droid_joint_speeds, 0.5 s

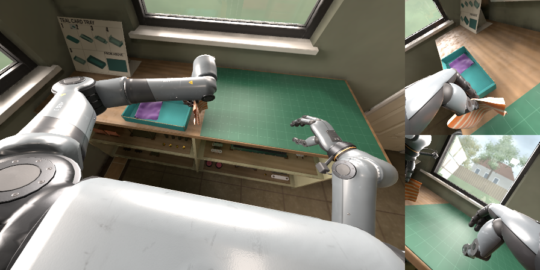R joints -30 21 13 143 49 -50 -10, 446 -299 971, 45 26 -85, 85 16 50, 41, tips 17 18 123, 26 76 125, 6 76 125, -15 76 121. L joints 61 48 -69 110 54 -106 160, 568 129 942, 18 -23 -96, -10 -97 21, 0, tips 15 -37 124, 24 -51 125, 6 -50 125, -13 -48 121. Torso joints 681. Base. Head 10 60. Camera 116 12 1419, 49 9 -87, 17 -98 0

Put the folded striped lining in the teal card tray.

[0.00, 0.00, 0.00, 0.00, 0.00, 0.01, -0.01, 0.57, 0.000, 0.000, 0.000, 0.000, 0.000, 0.000, 0.000, 0.000, 0.000, 0.000, 0.000, 0.000, -0.09, 0.12, 0.01, 0.02, 0.00, 0.09, 0.04, 1.00, 0.000, 0.000, 0.000, 0.000, 0.000, 0.000, 0.000, 0.000, 0.000, 0.000, 0.000, 0.000, 0.002, 0.000, 0.000, 0.000, 0.00, 0.00]
